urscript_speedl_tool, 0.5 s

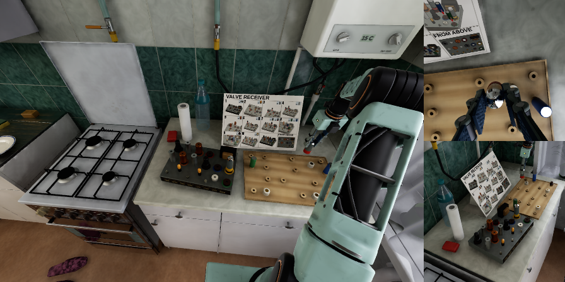R 470 562 575, 0 99 15, 100 0 3, 29. Base. Camera 713, 0 69 72, 100 0 0

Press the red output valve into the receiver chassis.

speedl(in_tool([0.025, -0.257, -0.036, 0.04, 0.01, -0.30]), a=5)
rq_move(255)
set_base([0.000, 0.000, 0.000])
